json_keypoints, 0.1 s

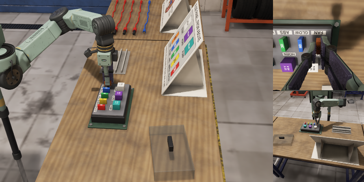R 649 -7 960, 0 0 -100, 10 99 0, 8. Base. Camera 771 -1219 1757, 0 82 -58, 100 -1 -2
{"arm": {"points": [649.1, -7.4, 1080.1, 647.8, -21.2, 960.1, 650.7, 6.5, 960.1]}, "base": [0.0, 0.0, 0.000]}

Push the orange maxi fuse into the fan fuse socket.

{"arm": {"points": [649.2, -7.5, 1076.1, 648.2, -17.3, 956.1, 650.3, 2.6, 956.1]}}
